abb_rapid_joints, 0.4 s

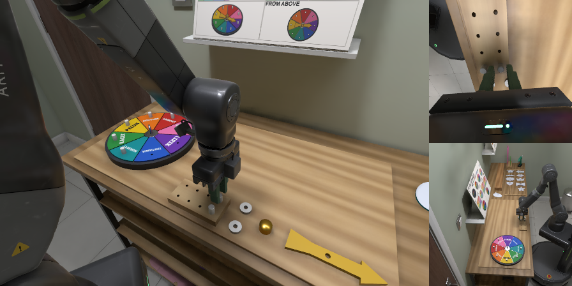R joints -36 29 116 0 35 -89, 366 142 57, 0 0 -100, 82 57 0, 23. Torso joints 405. Base. Camera 241 -153 444, 30 73 -61, 91 -41 -5
MoveAbsJ [-36.0,29.3,116.0,-0.2,34.8,-88.5], vmax, fine, tool0;
g_MoveTo 23.4;
Set_torso [405.0];
Set_base [0.0,0.0,0.0];

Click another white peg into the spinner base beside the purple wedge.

MoveAbsJ [-36.2,31.3,116.4,-0.2,32.3,-88.3], vmax, fine, tool0;
